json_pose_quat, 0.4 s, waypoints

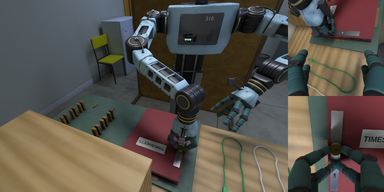R 551 -65 54, 0 0 -100, -18 -98 0, 18, tips 18 -17 130, 19 17 130, -19 6 126, -19 -4 126. L 476 82 140, 33 -60 -73, -93 -5 -37, 112, tips 18 66 131, 19 -66 131, -19 -67 131, -19 66 131. Base. Camera 901 -129 519, -80 -17 -57, -18 98 -5
{"right": {"position": [0.551, -0.065, 0.054], "rotation": [0.002, 0.996, -0.092, -0.001], "gripper": 0.018, "thumb": [0.018, -0.017, 0.130], "index": [0.019, 0.017, 0.130], "middle": [-0.019, 0.006, 0.126], "ring": [-0.019, -0.004, 0.126]}, "left": {"position": [0.476, 0.082, 0.140], "rotation": [0.088, 0.631, -0.685, 0.354], "gripper": 0.112, "thumb": [0.018, 0.066, 0.131], "index": [0.019, -0.066, 0.131], "middle": [-0.019, -0.067, 0.131], "ring": [-0.019, 0.066, 0.131]}, "base": [0.000, 0.000, 0.000]}

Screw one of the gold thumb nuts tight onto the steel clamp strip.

{"right": {"position": [0.564, -0.052, 0.054], "rotation": [0.002, 0.806, -0.592, 0.002], "gripper": 0.003, "thumb": [0.019, 0.000, 0.124], "index": [0.019, -0.006, 0.120], "middle": [-0.019, -0.005, 0.121], "ring": [-0.019, 0.007, 0.121]}, "left": {"position": [0.477, 0.081, 0.140], "rotation": [0.087, 0.631, -0.685, 0.353]}, "base": [0.000, 0.000, 0.001]}
